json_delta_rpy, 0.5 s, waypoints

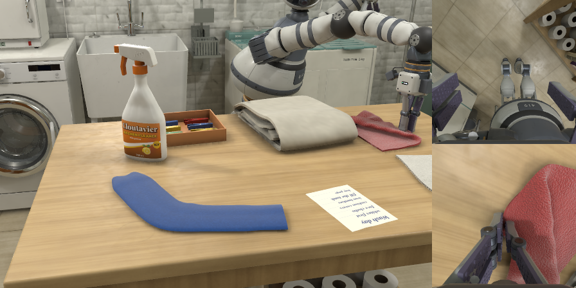R 559 -354 869, -1 -8 -100, -38 -92 8, 3. L 287 103 1061, 0 0 -100, 0 -100 0, 120. Camera 773 -1603 1296, -52 76 -39, 83 56 0

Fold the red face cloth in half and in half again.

{"right": {"position": {"x": -3.8, "y": -30.5, "z": 48.5}, "rotation": {"roll": -1.0, "pitch": -4.2, "yaw": 3.1}, "grip": 0.00}, "left": {"position": {"x": 0.3, "y": -0.5, "z": 0.1}}}
